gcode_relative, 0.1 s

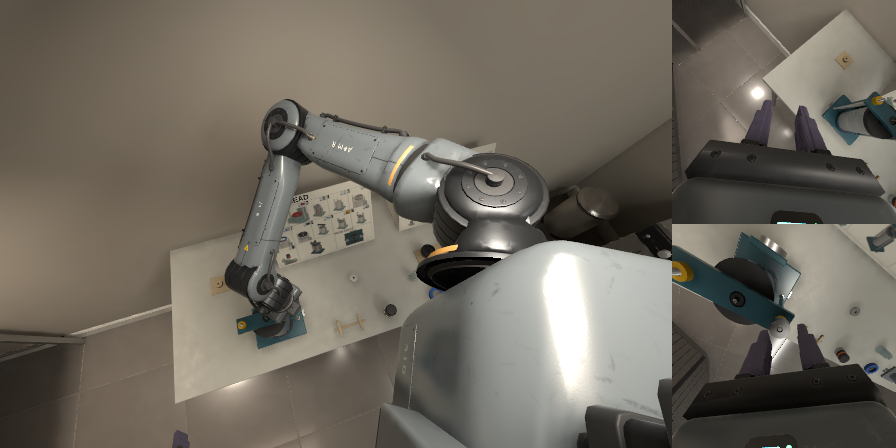R 332 -143 269, -1 0 -100, -33 -95 0, 38. L 470 197 344, 55 -21 -81, -36 -93 0, 34. Camera 174 -60 1050, 10 -43 -90, -97 -22 0

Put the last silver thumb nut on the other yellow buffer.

T1 G91 G1 X-15.4 Y-13.7 Z-4.8 A0.1 B0.0 C-0.2 S47.8
